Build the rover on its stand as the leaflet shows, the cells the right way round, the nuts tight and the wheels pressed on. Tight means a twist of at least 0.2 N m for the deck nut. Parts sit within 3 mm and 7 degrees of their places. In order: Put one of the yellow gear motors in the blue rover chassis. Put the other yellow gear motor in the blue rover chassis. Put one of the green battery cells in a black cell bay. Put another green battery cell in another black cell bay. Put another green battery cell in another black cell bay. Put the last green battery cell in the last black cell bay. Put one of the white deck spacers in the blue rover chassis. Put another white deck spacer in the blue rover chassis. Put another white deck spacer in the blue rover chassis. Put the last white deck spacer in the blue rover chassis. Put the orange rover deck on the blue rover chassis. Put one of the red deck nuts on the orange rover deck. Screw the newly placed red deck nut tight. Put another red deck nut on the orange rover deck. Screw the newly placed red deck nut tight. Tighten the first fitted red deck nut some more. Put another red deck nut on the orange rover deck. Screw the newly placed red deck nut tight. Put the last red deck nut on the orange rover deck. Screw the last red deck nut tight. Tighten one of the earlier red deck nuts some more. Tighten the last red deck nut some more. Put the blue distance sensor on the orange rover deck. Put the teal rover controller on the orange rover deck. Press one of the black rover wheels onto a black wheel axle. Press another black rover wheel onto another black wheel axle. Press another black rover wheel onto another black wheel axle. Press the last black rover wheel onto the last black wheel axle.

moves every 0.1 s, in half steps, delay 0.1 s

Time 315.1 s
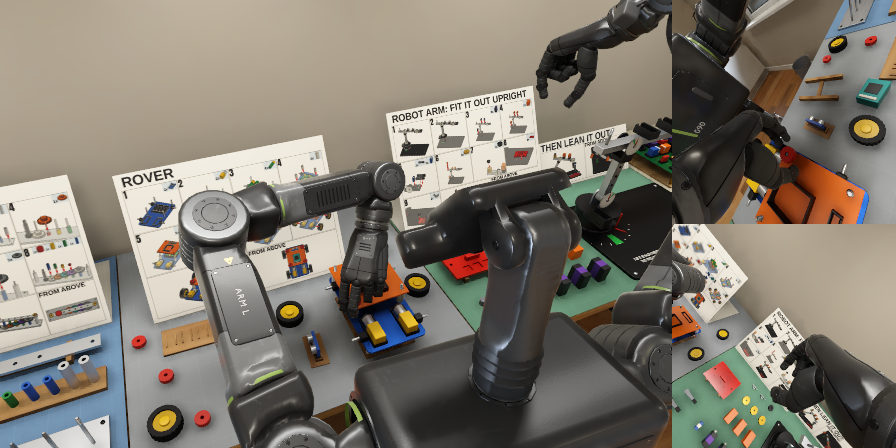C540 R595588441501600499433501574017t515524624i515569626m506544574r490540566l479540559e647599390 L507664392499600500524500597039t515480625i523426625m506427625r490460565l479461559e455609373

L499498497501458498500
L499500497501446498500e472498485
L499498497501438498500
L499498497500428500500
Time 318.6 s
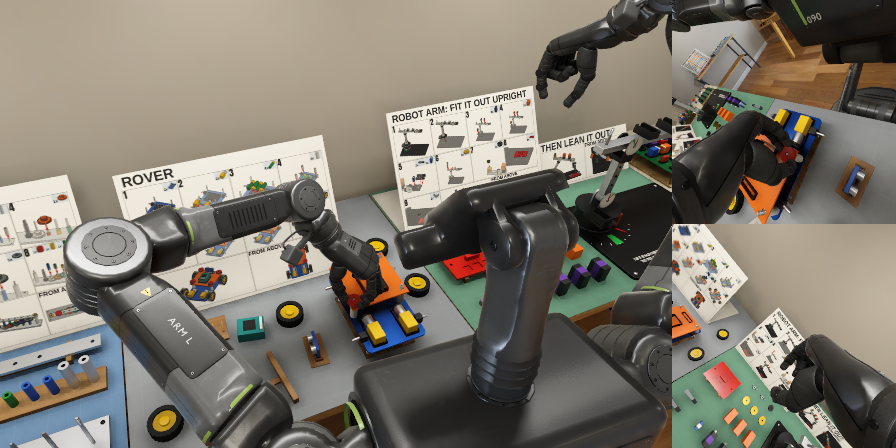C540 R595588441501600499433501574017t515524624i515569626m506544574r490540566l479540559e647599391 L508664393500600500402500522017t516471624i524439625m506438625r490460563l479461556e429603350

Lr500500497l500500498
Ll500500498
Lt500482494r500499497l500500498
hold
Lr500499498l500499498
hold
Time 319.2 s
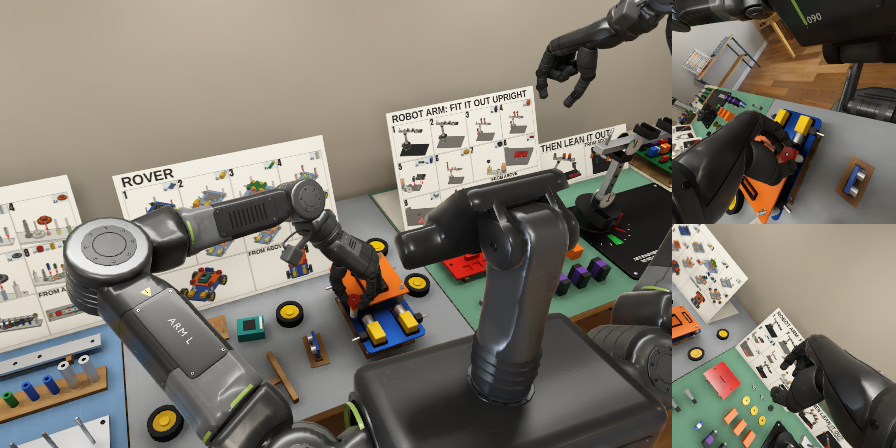C540 R595588441501600499433501574017t515524624i515569626m506544574r490540566l479540559e647599391 L508664393500600500402500522017t516471624i524439625m505438625r490459558l479460552e429602350

L500498500500504500500
L500498500500512500500i498508497r500499499l500499499
L499498497500518500500
L499498497500524500500t500480494i498510497m500509496
L499498497500532500500t500477492i498511496m500511495r499499499
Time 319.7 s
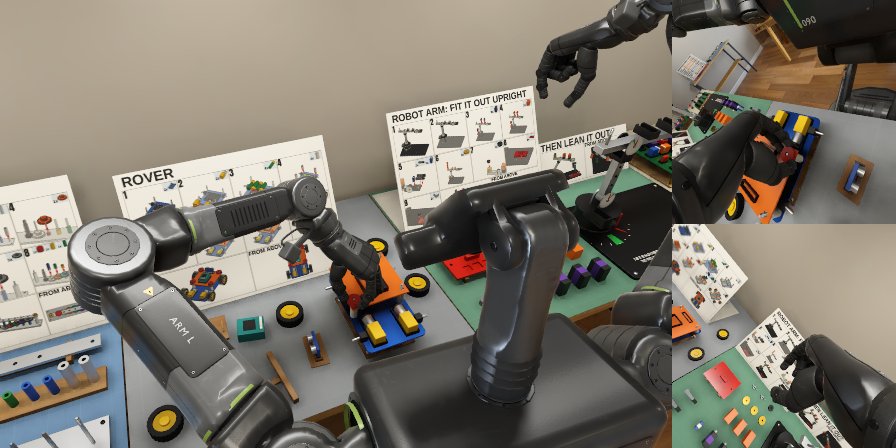C540 R595588441501600499433501574017t515524624i515569626m506544574r490540566l479540559e647599391 L508664393500600500404500528017t516471624i524439625m505438625r490458556l478458551e430604352

L501498498500536500500t499482494i499508497m501508496e522508528
L499498497500538500500t499481494i499509497m501509496
L499498497502538501500i499510497
L499498497500540500500t499479493
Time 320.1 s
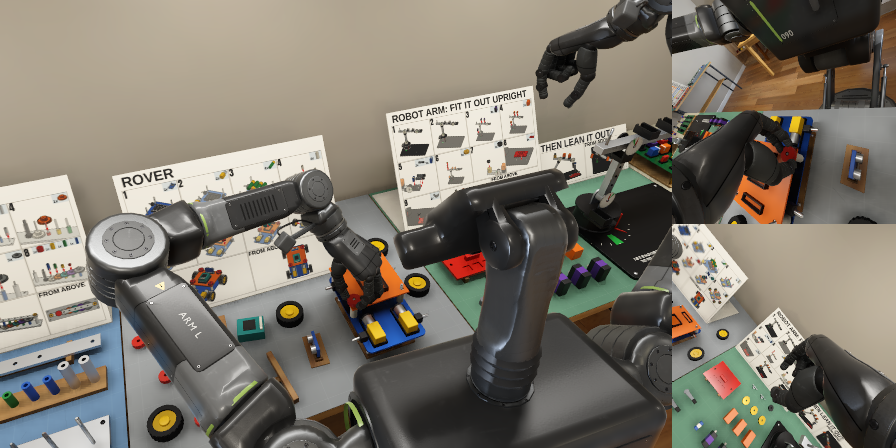C540 R595588441501600499433501574017t515524624i515569626m506544574r490540566l479540559e646599391 L508664393500600500413500549017t516471624i524438625m506439625r490457556l478458551e433605356

L499498497500538500500t500477492i498512496m499510496e526506527
L499498497500538500500t500475491i497513495
L497500497500538500500
L497500497500540500500
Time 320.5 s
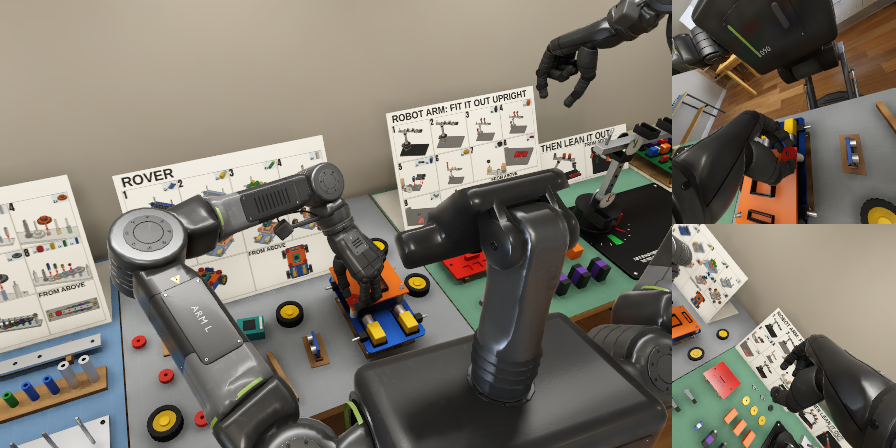C540 R595588441501600499433501574017t515524624i515569626m506544574r490540566l479540559e647599391 L508664393500600500428500570016t516470624i524439625m506439625r490457556l478458551e437607361

L496498499500536500500e524502520
L499498497500530500500
L499498497499522502500
L499498497500516500500
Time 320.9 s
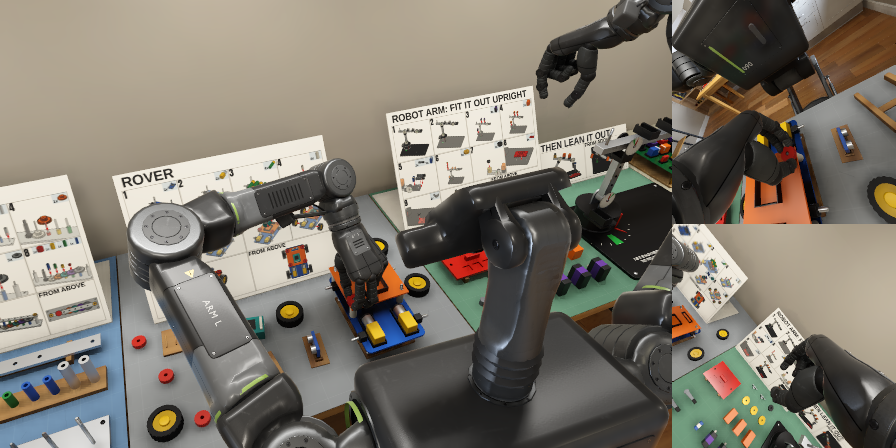C540 R595588441501600499433501574017t515524624i515569626m506544574r490540566l479540559e647598390 L508664393501600500447501585016t516470624i523438625m506439625r490457556l478458551e441608365

L499498497502510501500t498476491
hold
hold
hold
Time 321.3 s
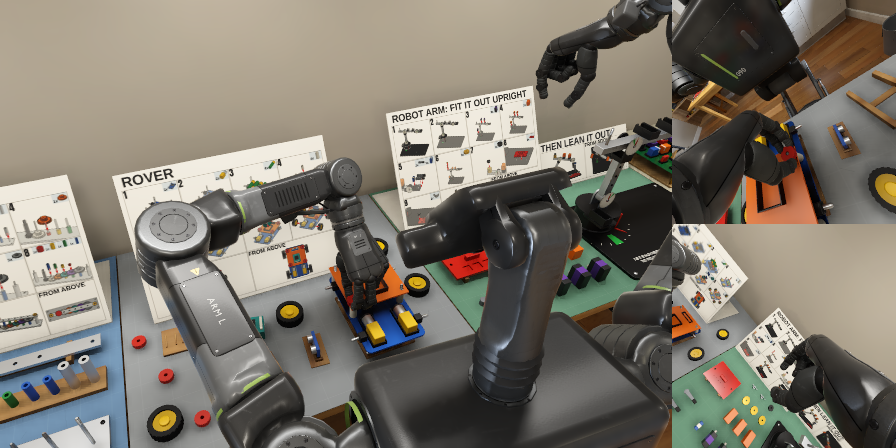C540 R595588441501600499433501574017t515524624i515569626m506544574r490540566l479540559e647598390 L508664392500600500453500589016t517470624i523438625m506440625r490457556l478458551e443608366

hold
hold
Lt496476491
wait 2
Lt498469486i498518493m500513493
Lt499467485m500514493
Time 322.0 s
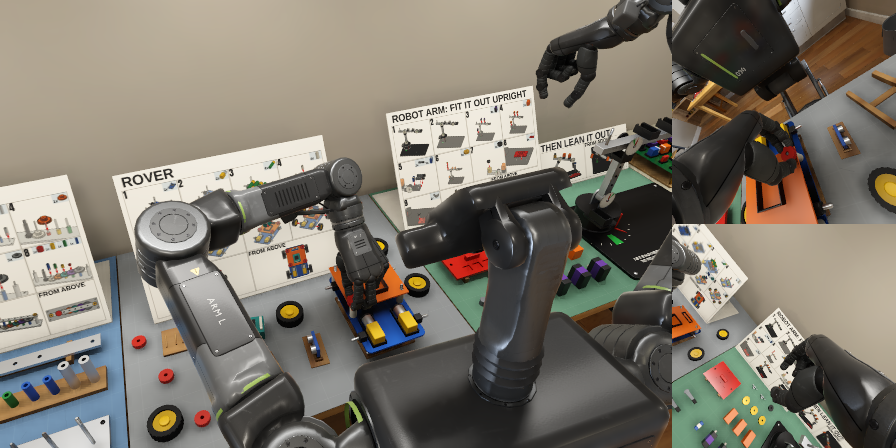C540 R595588441501600499433501574017t515524624i515569626m506544574r490540566l479540559e647598390 L508664392500600500453500588016t516470624i523438625m506440625r490457556l478458551e443608366

Li497518493m500515493
L499498497500502500500t499467485
L497498497500506500500
L499498497500512500500
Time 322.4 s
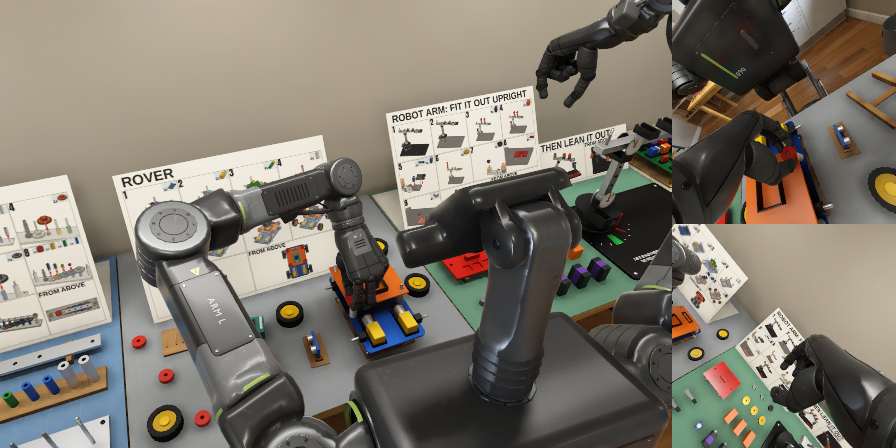C540 R595588441501600499433501574017t515524624i515569626m506544574r490540566l479540559e647598390 L508664393500600500453500588015t516469624i524439625m506439625r490457556l478458551e443608366

L499498497500518500500
L497500497500524500500
L497500497500526500500e517498511
L499500497500526500500
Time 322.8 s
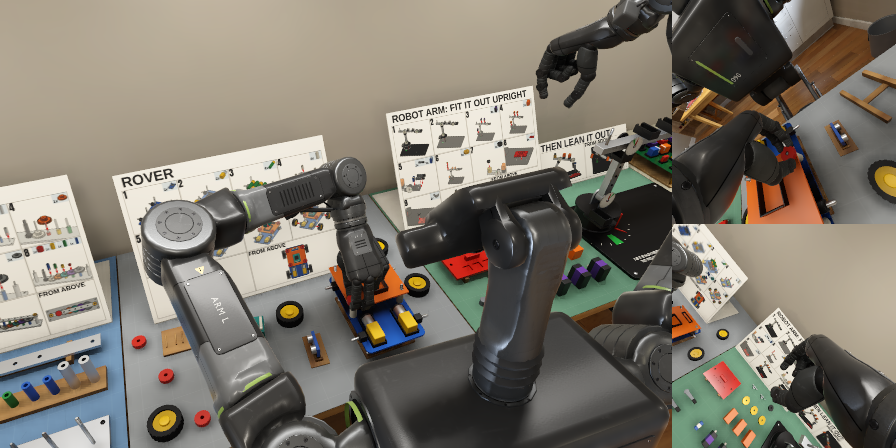C540 R595588441501600499433501574017t515524624i515569626m506544574r490540566l479540559e647598390 L508664392500600500463500593015t516469624i524438625m506439625r490457556l478458551e445609368

L499500497500526500500
L499500497500526500500
L499498497502526501500
L499498497502526501500
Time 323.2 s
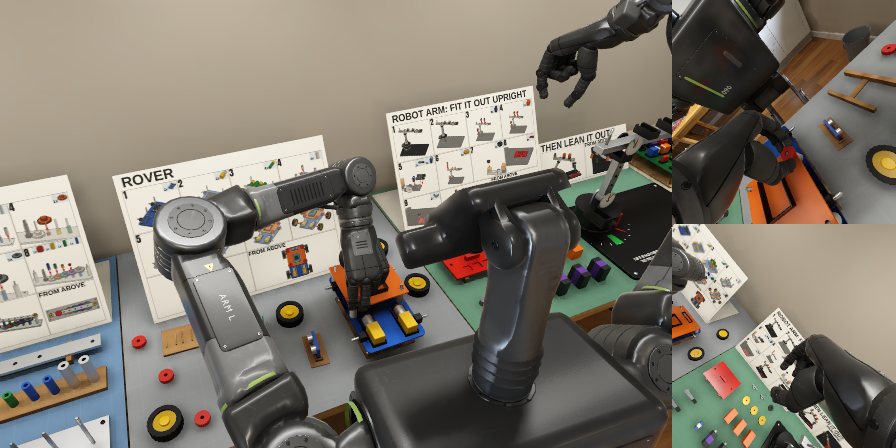C540 R595588441501600499433501574017t515524624i515569626m506544574r490540566l479540559e647599391 L507664392500600499479501598015t516469624i524438625m506439625r490457556l478458551e448609370

L499498497500522500500
L499498497500518500500
Le511492504
hold
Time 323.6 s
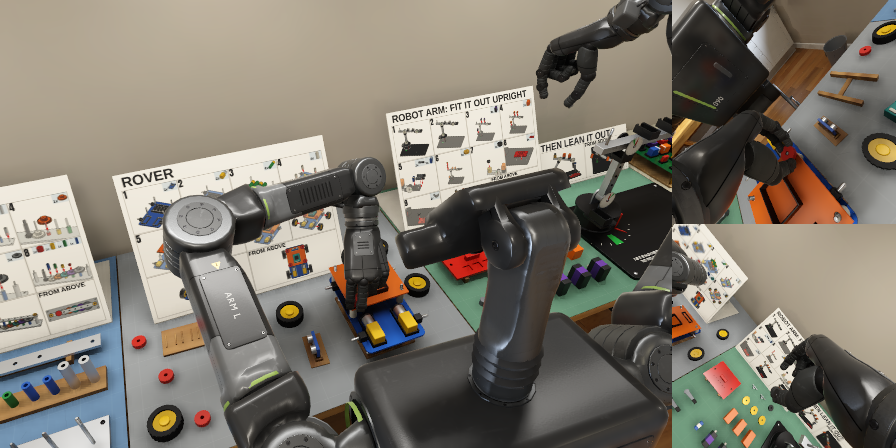C540 R595588441501600499433501574017t515524624i515569626m506544574r490540566l479540559e647599391 L507664392500600499493501600015t516469624i524438625m506439625r490457556l478458551e450610371

hold
hold
hold
hold
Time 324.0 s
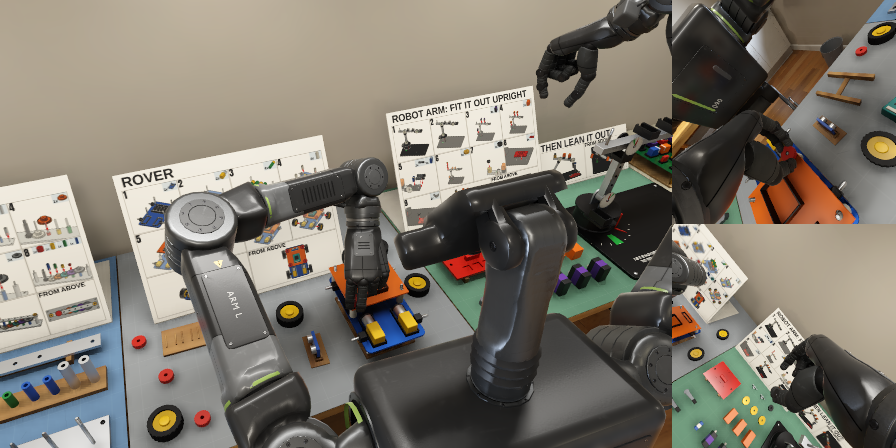C540 R595588441501600499433501574017t515524624i515569626m506544574r490540566l479540559e646599391 L507664392500600500495500600015t516469624i524438625m506440625r490457556l478458551e451608371

hold
L499498497500506500500
L497498497500514500500
L497498497500522500500t497467485i497519492
L499498497500526500500
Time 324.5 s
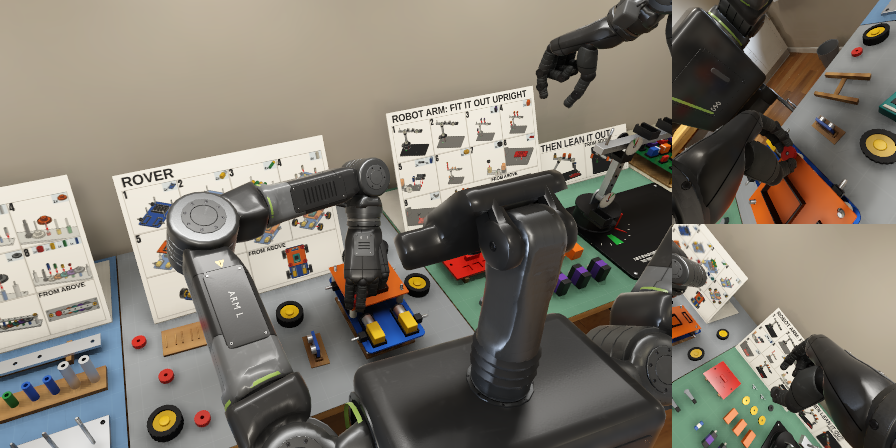C540 R595588441501600499433501574017t515524624i515569626m506544574r490540566l479540559e646599391 L507664392500600500500500600015t517469624i524438625m506440625r490457556l478458551e451609372

L499498497500528500500
L499498497500530500500
L497498497502530501500
L497498497502528501500e517494506
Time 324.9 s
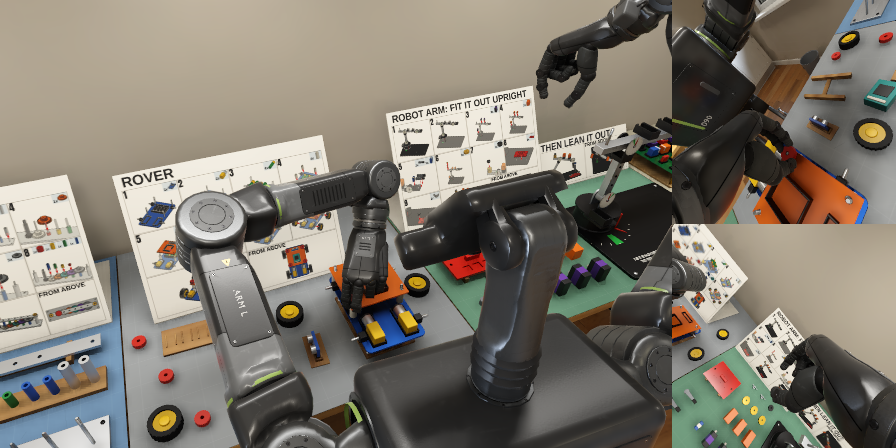C540 R595588441501600499433501574017t515524624i515569626m506544574r490540566l479540559e646599391 L507664392500600499518501598015t517469624i524438625m506440625r490457556l478458551e454609373

L497498497500524500500
L497498497500520500500
hold
hold
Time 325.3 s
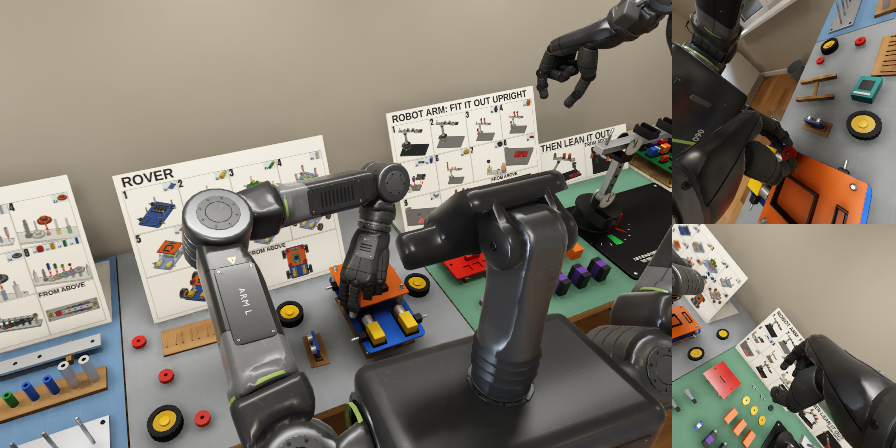C540 R595588441501600499433501574017t515524624i515569626m506544574r490540566l479540559e646599391 L507664392500600500532500595015t517470624i524438625m506440625r490457556l478458551e456609374

Lt495467485m499513494
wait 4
Lt496482494i498510497m501507497
Lt501500500i500501500m500501500
Lt500501500i500499500m500499500
Lt500501500i500498500m500498500
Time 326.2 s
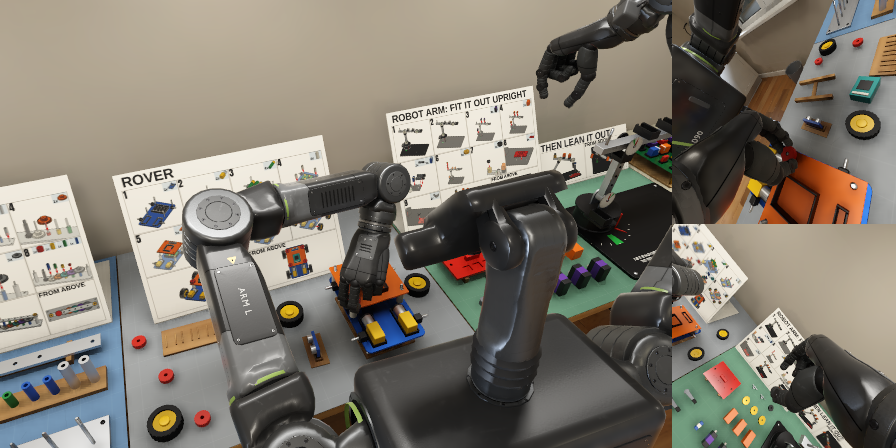C540 R595588441501600499433501574017t515524624i515569626m506544574r490540566l479540559e646599391 L507664392500600500533500595018t518471624i524438626m505440625r490457556l478458551e456609374

Lt499501500i500498500m500497500
Lt499502500i500497500m500497500
Lt498507500i500492500m500490500r500501504l500501503
Lt498507500m501489500
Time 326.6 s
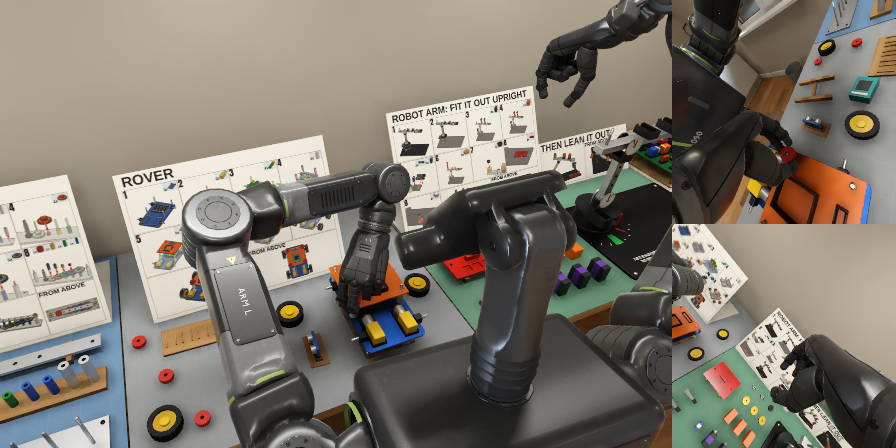C540 R595588441501600499433501574017t515524624i515569626m506544574r490540566l479540559e646599391 L507664392500600500533500594023t518473624i524435626m505436625r490457556l478458551e456609374

Lt498504500m501493500r500502507l501502506
Lm501498500l500501503
Lr500500504l500500503
Lr500500502l500500502
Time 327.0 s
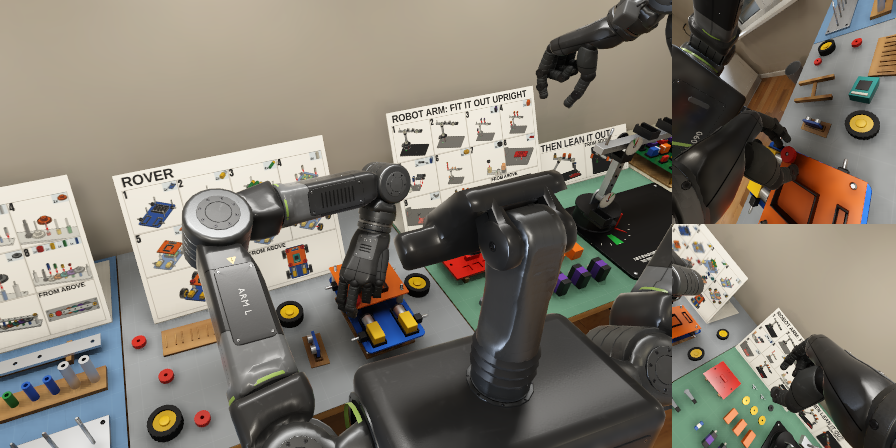C540 R595588441501600499433501574017t515524624i515569626m506544574r490540566l479540559e646599391 L507664392500600500533500594036t516479624i524428626m506428625r490459563l478460556e456609374

Lr500500502
hold
Lr500500502l500500501
hold
hold
Lt499501500i500498500m500499500l501501501
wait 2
Lt500501500
L499498497500498500500
L499498497500492500500
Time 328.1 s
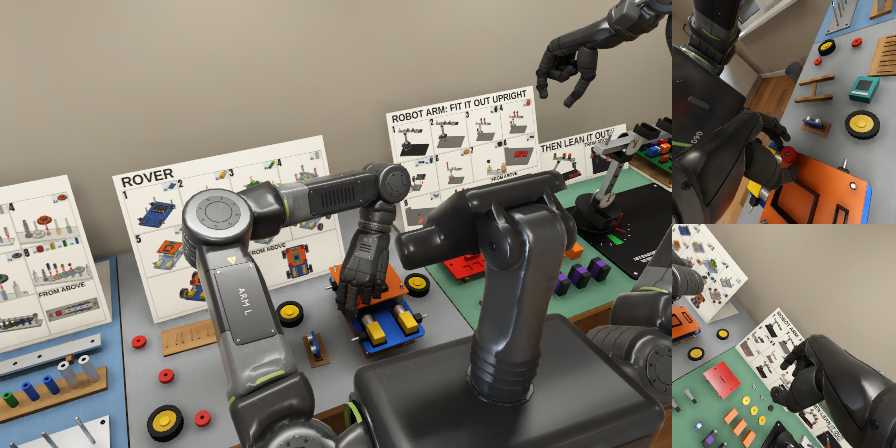C540 R595588441501600499433501574017t515524624i515569626m506544574r490540566l479540559e646599391 L507664392500600500533500594038t515480624i524426626m506427625r490459566l479461559e456609374

L499498497500482500500
L499500497500472500500
L499500497500462500500e486498492
L499498497500450500500
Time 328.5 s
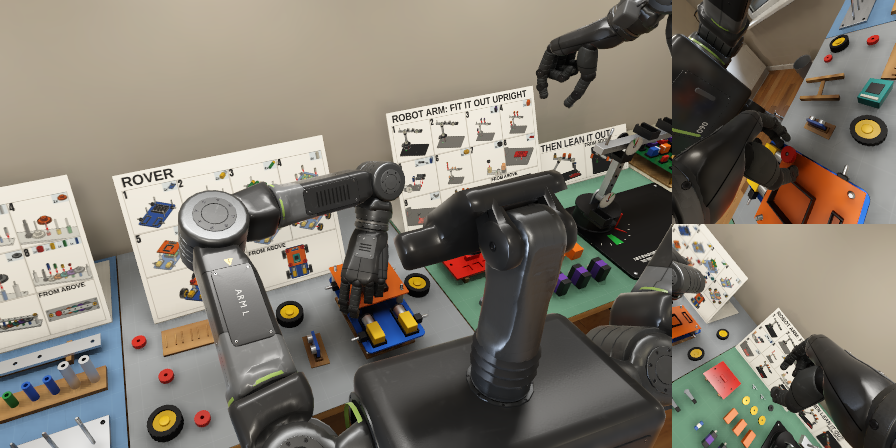C540 R595588441501600499433501574017t515524624i515569626m506544574r490540566l479540559e646599391 L507664392500600499520501598038t515480624i524426626m506427625r490459566l479461559e455609374

L498496499500440500500
L499498497501432498500e461500479
L499500497501428498500
L499498497502426501500e453494467
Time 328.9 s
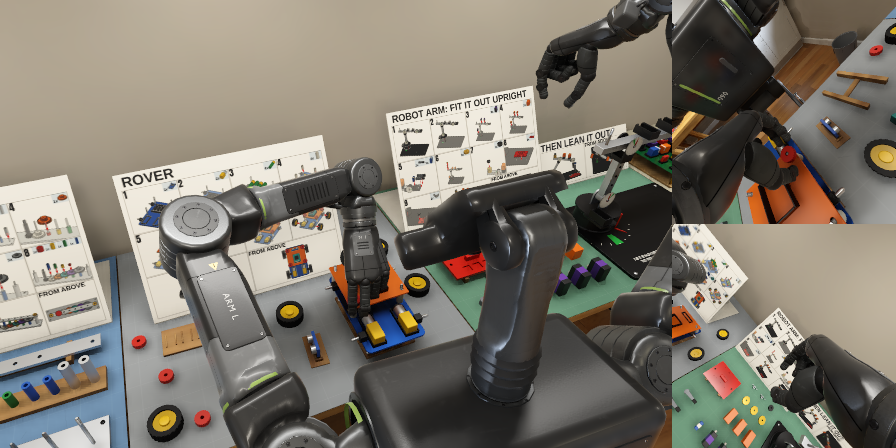C540 R595588441501600499433501574017t515524624i515569626m506544574r490540566l479540559e646599391 L508664392500600499479500598038t515480624i524426626m506427625r490459566l479461559e449609370

L499498497500426500500
L500496496501426498500e450488457
L498500495501428498500
L496498499501434498500
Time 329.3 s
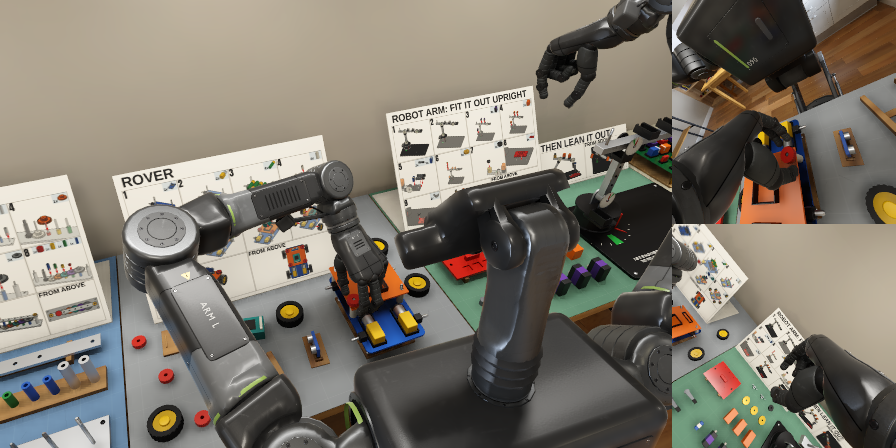C540 R595588441501600499433501574017t515524624i515569626m506544574r490540566l479540559e647599391 L508665392500600500434500575038t515480624i524426626m506427625r490459566l479461559e440608364

L498498499500444500500e464492465
L499496497500454500500
L500496496502464501500
L499498497501476498500
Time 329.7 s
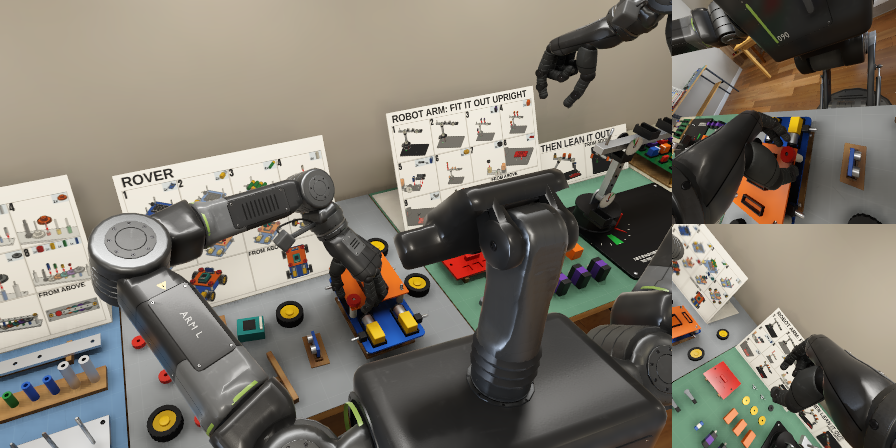C540 R595588441501600499433501574017t515524624i515569626m506544574r490540566l479540559e647599391 L508664392500600499411500546038t515480624i524426626m506427625r490459566l479461559e433606356

L498498499501486498500e495492490
L498498499
hold
hold
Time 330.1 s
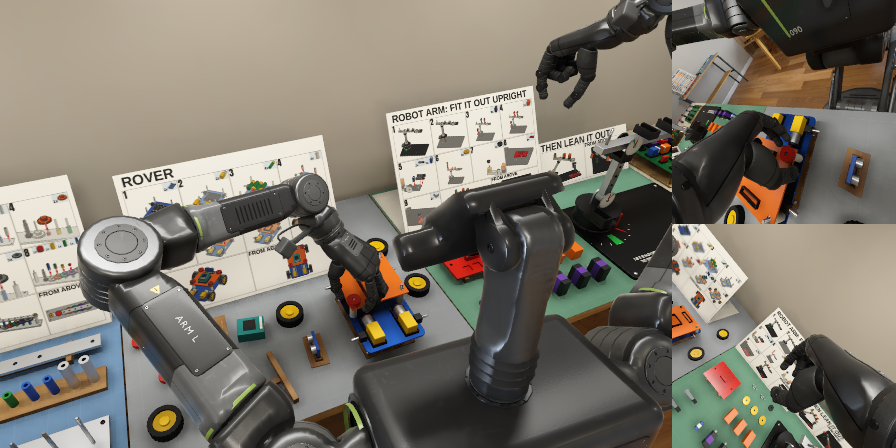C540 R595588441501600499433501574017t515524624i515569626m506544574r490540566l479540559e646599391 L508664393500600500407501538038t515480624i524426626m506427625r490459566l479461559e431605354

hold
hold
hold
hold
Lt500494500i500506500m500505500
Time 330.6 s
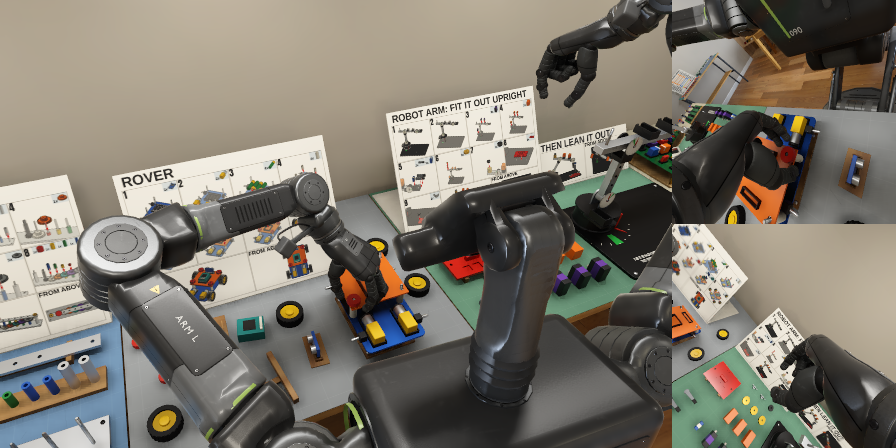C540 R595588441501600499433501574017t515524624i515569626m506544574r490540566l479540559e646599391 L508664393500600500408501538038t515480624i524426626m506427625r490459566l479461559e431604353

hold
Li500506500m500505500
Lt500495500i500506500m500505500
Lt500496500i500506500m500505500
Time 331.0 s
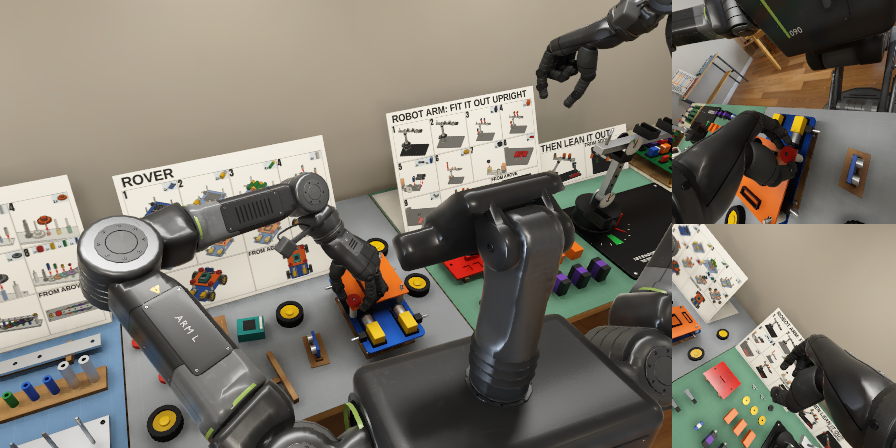C540 R595588441501600499433501574017t515524624i515569626m506544574r490540566l479540559e646599391 L508664393500600500408501538027t515474624i524432626m506432625r490459566l479461559e431604353

Lt500496500i500506500m500505500
Lt500501500i500506500m500505500
Li500501500m500505500
Lt501491498i499504499m500503499r500500499
Lt502476493i498510496m500508496r500500497l500500498
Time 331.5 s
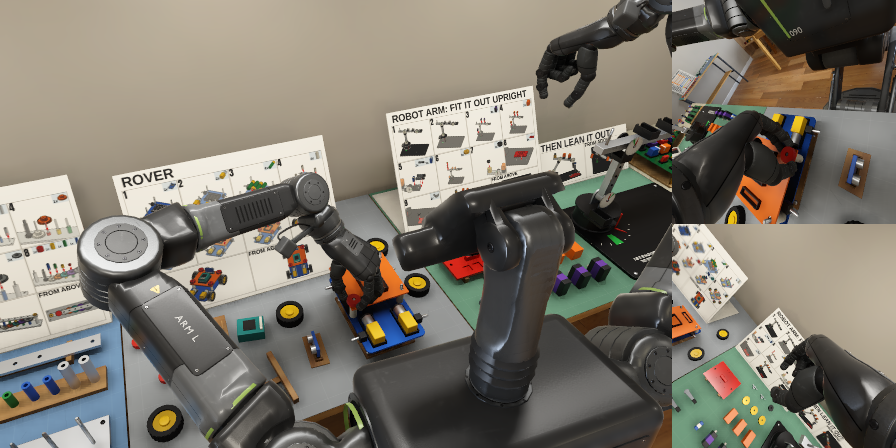C540 R595588441501600499433501574017t515524624i515569626m506544574r490540566l479540559e646599391 L508664393501600500408501538021t515474625i524438626m506438626r490459566l479461559e431604353

Lt504466487i497516494m500513493
Lt502473490i498513495m500511494r500500497l501500497
Lt502473490i497514495m499513494r500500497
Ll501499497
Li497513495r500500497
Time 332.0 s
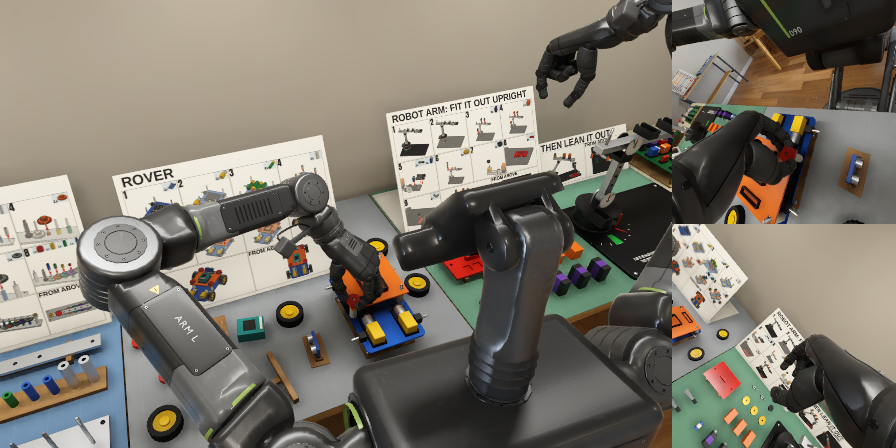C540 R595588441501600499433501574017t515524624i515569626m506544574r490540566l479540559e646599391 L508664393500600500408501538016t516470624i524440625m506438625r490459562l479461556e431605353

Lt502470488i497515495m500514494l500500498
Lt503467486i497517494m500516493r500499497l500500498
Lt503464484i497518493m500517492l500500498
Lr500499497l500499498
hold
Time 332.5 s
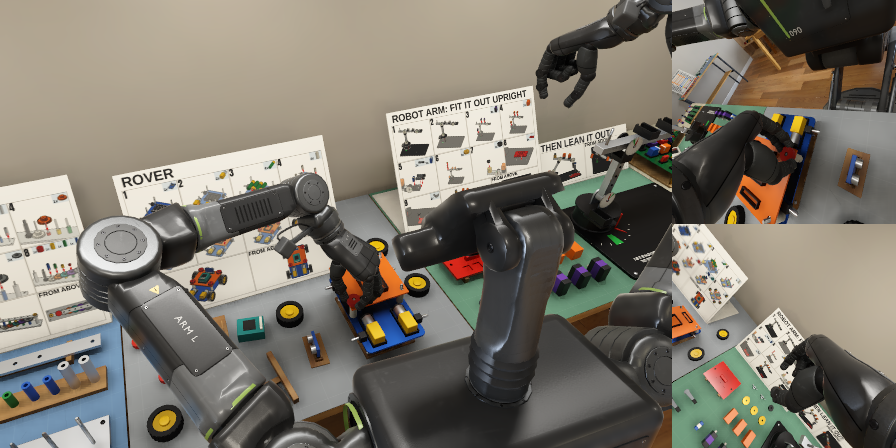C540 R595588441501600499433501574017t515524624i515569626m506544574r490540566l479540559e646599391 L508664393500600500408501538015t516470624i524440626m506438625r490459558l479460552e431604353

Lr500499498l500499499
L501498498500504500500
L501498498502508501500
L501498498500512500500
L501496498500518500500
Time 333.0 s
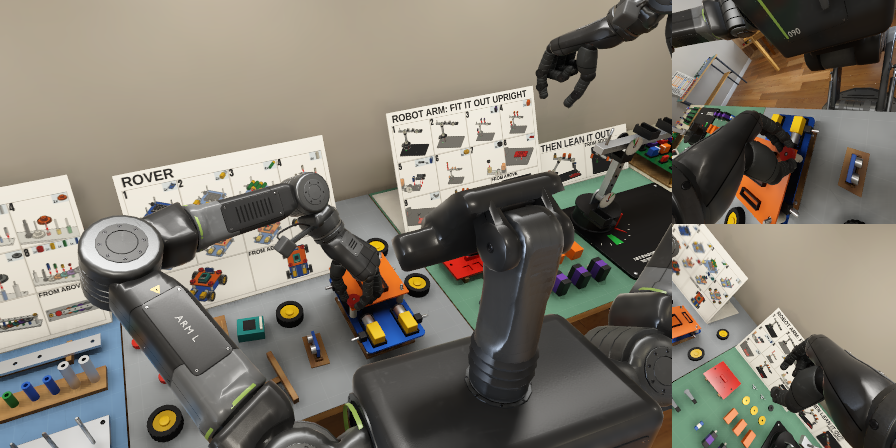C540 R595588441501600499433501574017t515524624i515569626m506544574r490540566l479540559e646599391 L508664392500600500408500540015t516470624i525441625m506438625r490458556l478459551e431605354

L498498499500522500500
L499498497500526500500
L501498498500528500500
L501496498500528500500t499465484r500499499l500499499e518502520
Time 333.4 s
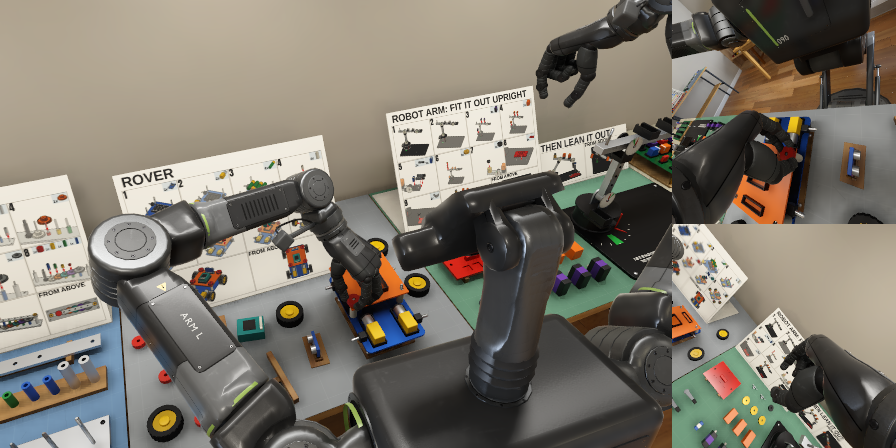C540 R595588441501600499433501574017t515524624i515569626m506544574r490540566l479540559e646599391 L508664392500600500415500552015t518469624i525440625m506438625r490458556l478459551e433606357

L499496497500528500500
L499496497500528500500
L499498497500528500500t496465483
L498498495500528500500
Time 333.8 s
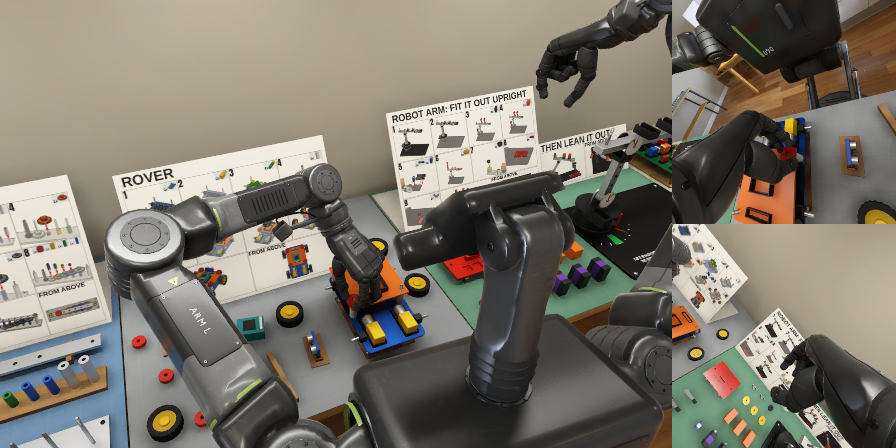C540 R595588441501600499433501574017t515524624i515569626m506544574r490540566l479540559e646599391 L508664393500600499426501567015t519469624i525439626m506440625r490457556l478458550e436607360

L497498497502526501500e518502515
L499498497500526500500
L499498497500528500500t495466484
L499498497500526500500e520502516
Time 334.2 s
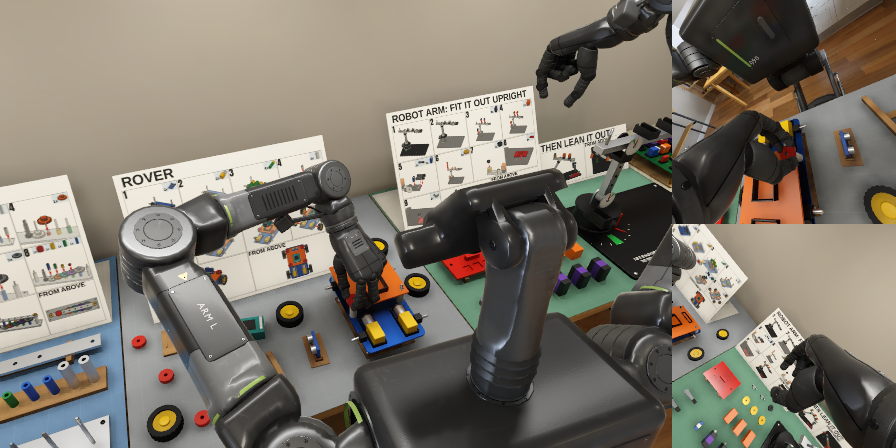C540 R595587441501600499433501574017t515524624i515569626m506544574r490540566l479540559e647599391 L508664393500600500438500579014t520468624i525439626m505440625r490457556l478458550e439608363

L499498497500522500500t492467484
L499498497500516500500
L499498497502512501500
L499498497502508501500t490467485i496519492
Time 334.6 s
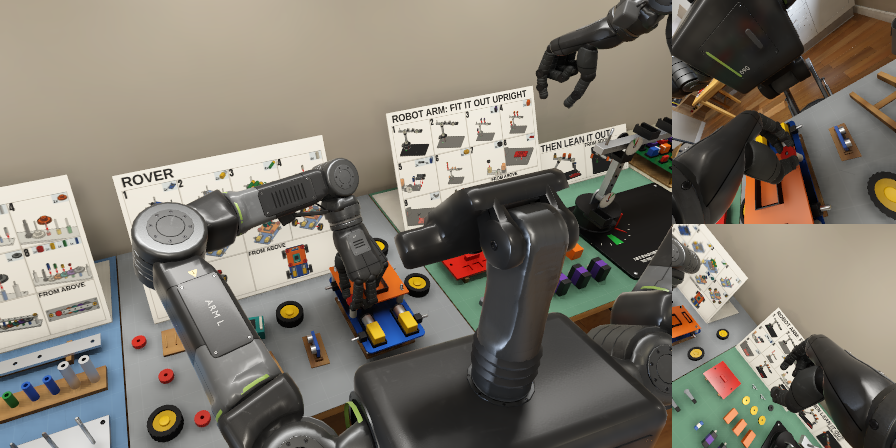C540 R595588441501600499433501574017t515524624i515569626m506544574r490540566l479540559e647599391 L508664393500600499450501587013t522468624i525439626m505440625r490457556l478458550e442609366

hold
L502498501500502500500t490468485i496516494
Li496511495m500520490
hold
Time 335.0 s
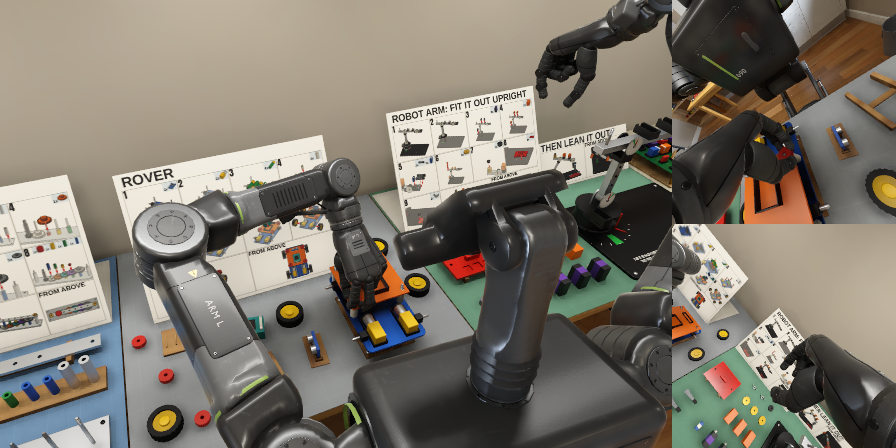C540 R595588441501600499433501574017t515524624i515569626m506544574r490540566l479540559e646599391 L507664392500600500453500588011t518466624i525444624m505436626r490457556l478458550e442609366

hold
hold
Lt497479492i499506498m497515494
Lt499494498i500502499m499505498
Lt500501500i500499500m500499500
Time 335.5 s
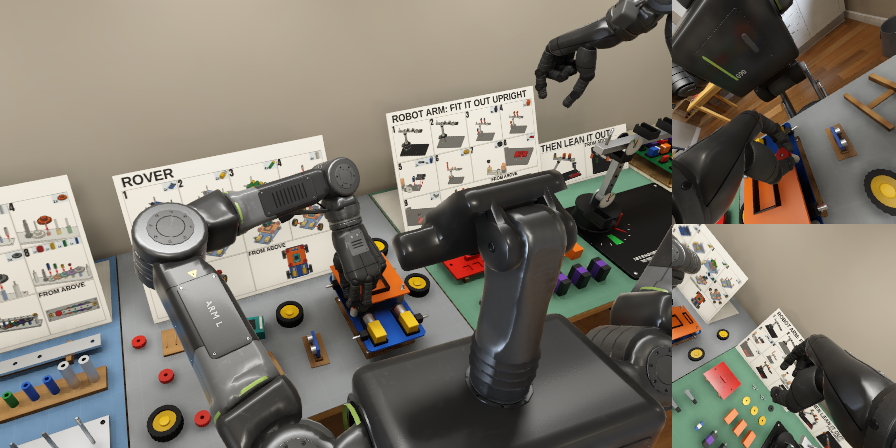C540 R594588441501600499433501574017t515524624i515569626m506544574r490540566l479540559e646599391 L506664392500600499454500589011t515466623i523446623m509435626r490457556l478458550e442608366

Lt500501500i500499500
Lt499502500i499499500m500499500
Lt499502500i499498500m500499500
Lt498507500i500493500m499495499r500501502l500501501
